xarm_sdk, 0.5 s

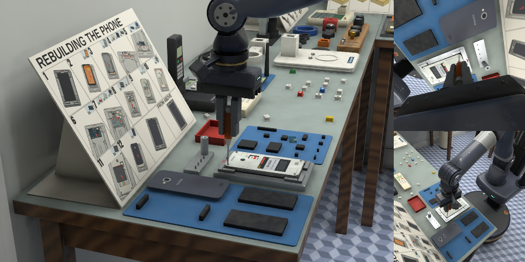R 558 57 95, 0 0 -100, 100 -8 0, 13. Base. Camera 253 1055 537, 32 -86 -39, -94 -34 -2
arm.set_servo_cartesian([558.4, 56.6, 95.4, 179.9, -0.1, 85.5])
arm.set_gripper_position(104)
base.move(0.0, 0.0, 0.0)

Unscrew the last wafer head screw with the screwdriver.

arm.set_servo_cartesian([560.3, 57.3, 91.9, 180.1, 0.2, 149.5])
arm.set_gripper_position(0)
base.move(0.0, -0.2, 0.0)
